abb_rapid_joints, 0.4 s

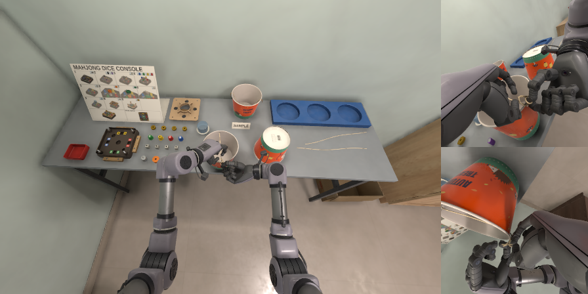R joints 9 -4 95 70 -89 118, 487 -2 946, 23 91 36, -14 39 -91, 0, tips 14 42 108, 21 49 109, 5 44 64, -12 42 57, -28 39 52. L joints 11 -7 96 -147 69 144, 523 2 943, 11 -31 -94, -78 57 -28, 3, tips 15 -34 108, 22 -59 109, 5 -44 74, -11 -40 66, -27 -37 60. Torso joints 502. Base. Head 0 62. Camera 224 0 1596, 47 0 -88, 0 -100 0
T_ROB_R: MoveAbsJ [8.7,-3.9,95.1,70.0,-88.5,117.8], vmax, fine, tool0;
T_ROB_R: g_MoveTo 0.0;
T_ROB_R: Set_thumb [14.2,41.7,107.9];
T_ROB_R: Set_index [21.0,48.9,108.9];
T_ROB_R: Set_middle [5.0,44.5,64.3];
T_ROB_R: Set_ring [-11.7,42.0,57.3];
T_ROB_R: Set_little [-27.5,39.3,52.4];
T_ROB_L: MoveAbsJ [11.5,-6.8,95.5,-147.3,69.5,144.2], vmax, fine, tool0;
T_ROB_L: g_MoveTo 2.6;
T_ROB_L: Set_thumb [15.5,-33.7,108.1];
T_ROB_L: Set_index [22.0,-58.9,109.3];
T_ROB_L: Set_middle [5.0,-43.7,73.9];
T_ROB_L: Set_ring [-11.3,-39.6,66.1];
T_ROB_L: Set_little [-27.0,-37.2,59.6];
Set_torso [502.0];
Set_base [0.0,0.0,0.0];
Set_head [0.1,62.1];

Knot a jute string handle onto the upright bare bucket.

T_ROB_R: Set_thumb [16.0,45.8,106.1];
T_ROB_R: Set_index [21.0,44.2,105.9];
T_ROB_R: Set_ring [-11.5,41.3,57.8];
T_ROB_R: Set_little [-27.1,38.6,53.0];
T_ROB_L: MoveAbsJ [10.3,-7.6,96.6,-148.0,69.5,143.9], vmax, fine, tool0;
T_ROB_L: g_MoveTo 2.4;
T_ROB_L: Set_thumb [15.5,-34.1,107.7];
T_ROB_L: Set_index [22.1,-58.5,108.9];
T_ROB_L: Set_middle [5.0,-43.3,73.8];
T_ROB_L: Set_ring [-11.3,-39.5,66.1];
T_ROB_L: Set_little [-27.1,-37.1,59.6];
Set_base [0.0,0.2,0.0];
